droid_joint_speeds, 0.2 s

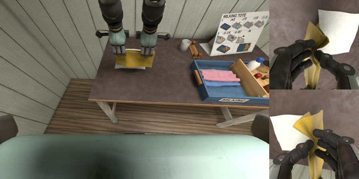R joints 129 15 -118 97 -66 20 -7, 589 -61 1020, 26 -1 -97, -96 4 -26, 5, tips 0 -9 143, 23 7 145, 0 13 147, -23 6 145. L joints 127 18 -115 96 -69 19 -16, 594 80 1023, 26 -2 -97, 96 -5 26, 4, tips 0 9 143, 23 -7 145, 0 -13 147, -23 -9 145. Torso joints 656. Base. Head 0 58. Camera 124 5 1368, 53 0 -85, 0 -100 0

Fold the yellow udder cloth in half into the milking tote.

[0.00, 0.00, 0.00, 0.00, 0.00, 0.00, 0.00, 1.00, 0.000, 0.000, 0.000, 0.000, 0.000, 0.000, 0.000, 0.000, 0.000, 0.000, 0.000, 0.000, 0.00, -0.02, 0.00, -0.01, -0.01, 0.01, 0.00, 1.00, 0.000, 0.000, 0.000, 0.000, 0.000, 0.000, 0.000, 0.000, 0.000, 0.000, 0.000, 0.000, 0.000, 0.000, -0.119, 0.00, 0.00, 0.00]
